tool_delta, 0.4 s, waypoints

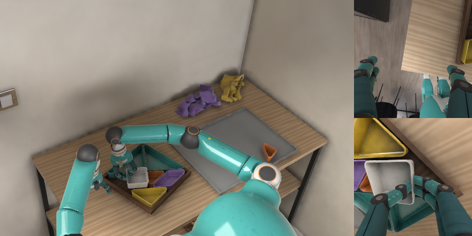R -111 1396 1242, 19 98 2, -97 19 -15, 0, tips 0 -8 144, 12 7 146, -12 7 146. L -211 1259 990, 0 100 0, 70 0 71, 126, tips 0 75 145, 12 -74 147, -12 -74 147. Base. Camera 1469, 5 65 76, 100 -7 0

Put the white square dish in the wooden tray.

R501502510500500500500t500526484i500479489m500479489 L500500500 B500500500
